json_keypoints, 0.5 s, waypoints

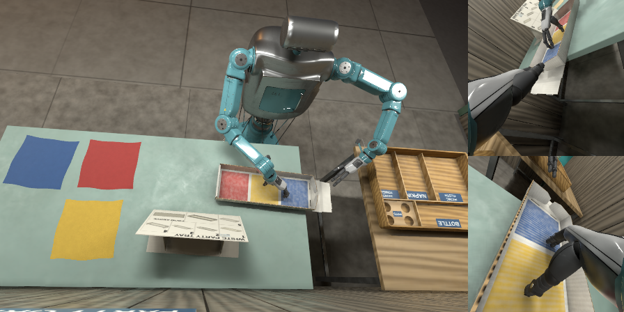R 551 -2 815, 7 -1 -100, 43 90 2, 96, tips 15 -12 122, 21 105 124, 4 106 125. L 464 365 860, 10 -3 -99, -64 76 -9, 29, tips 55 -104 74, 27 -143 97, 4 -154 102. Base. Camera 960 -376 2076, -42 11 -90, 0 99 13
{"right": {"points": [542.1, -1.1, 934.5, 525.4, -54.2, 813.4, 575.6, 50.4, 816.2], "thumb": [15.2, -11.7, 122.2], "index": [21.1, 105.5, 124.3], "middle": [3.9, 106.4, 125.1]}, "left": {"points": [451.5, 368.2, 979.2, 447.9, 383.4, 857.7, 479.5, 345.6, 862.1], "thumb": [55.4, -103.7, 74.5], "index": [27.3, -142.8, 97.3], "middle": [3.8, -153.6, 101.8]}, "base": [0.0, 0.0, 0.000]}

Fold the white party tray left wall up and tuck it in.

{"right": {"points": [542.1, -2.2, 918.0, 523.5, -55.9, 799.3, 570.3, 41.7, 797.2], "thumb": [15.4, -7.5, 123.3], "index": [21.0, 105.1, 124.0], "middle": [5.9, 93.4, 128.1]}, "left": {"points": [439.5, 395.9, 942.6, 435.2, 411.9, 821.2, 473.6, 381.6, 825.8], "thumb": [55.4, -103.6, 74.5], "index": [27.2, -142.5, 97.4], "middle": [3.9, -153.7, 101.6]}, "base": [0.1, 0.0, 0.000]}
